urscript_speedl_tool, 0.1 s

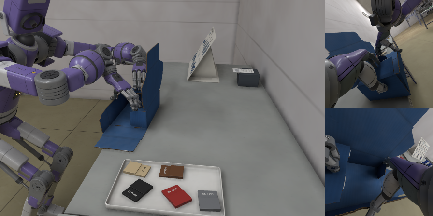R -151 452 1019, 4 100 -3, 74 -5 -67, 96, tips 16 -36 106, 21 130 107, 4 127 110, -12 131 104. L -112 437 1171, 4 88 -48, -9 48 87, 67, tips 15 -6 125, 24 -91 124, 6 -86 125, -10 -40 66. Base. Camera 1300, 0 41 91, 100 -1 0

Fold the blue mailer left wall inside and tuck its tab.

speedl(in_tool([0.000, 0.000, 0.000, 0.00, 0.00, 0.00]), a=5) # right
rq_move(0) # right
set_thumb([0.000, 0.000, 0.000]) # right
set_index([0.000, 0.000, 0.000]) # right
set_middle([0.000, 0.000, 0.000]) # right
set_ring([0.000, 0.000, 0.000]) # right
speedl(in_tool([-0.006, 0.014, 0.035, -0.61, 0.06, 0.14]), a=5) # left
rq_move(141) # left
set_thumb([0.005, -0.131, -0.015]) # left
set_index([-0.004, 0.069, -0.004]) # left
set_middle([0.000, 0.066, -0.009]) # left
set_ring([0.000, 0.000, -0.015]) # left
set_base([0.000, 0.000, 0.00])
